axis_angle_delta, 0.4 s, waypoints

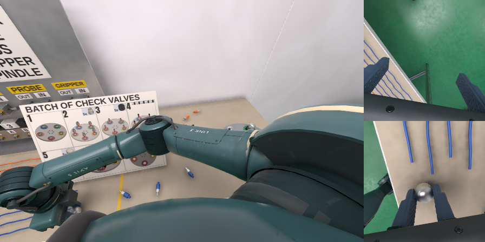R 375 169 29, 0 0 -100, 96 -29 0, 27. L 237 424 265, 0 0 -100, -42 91 0, 110. Base. Head -34 45. Camera 97 -46 532, 59 -40 -70, -56 -83 0

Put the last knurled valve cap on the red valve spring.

right position: -0.7 -2.8 2.9; rotation: -0.95 -0.18 -0.25 0.1; gripper: 2.1
left rotation: 0.52 0.32 -0.80 0.4
base: 0.0 0.0 0.0
head: 0.7 0.0
